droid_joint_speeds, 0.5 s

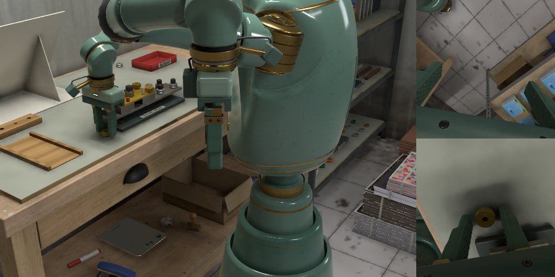R joints 96 8 -104 83 -116 90 -6, 479 2 32, 0 0 -100, 82 -57 0, 37. L joints 112 15 67 111 24 128 3, 185 578 276, 0 0 -100, 0 100 0, 110. Torso joints 330. Base. Camera 181 1317 638, 2 -90 -43, -100 -1 -1

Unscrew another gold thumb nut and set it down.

[0.24, 0.04, 0.10, 0.09, 0.12, 0.21, 0.06, 0.68, 0.00, 0.00, 0.00, 0.00, 0.00, 0.00, 0.00, 0.00, 0.000, 0.000, 0.000, 0.000]
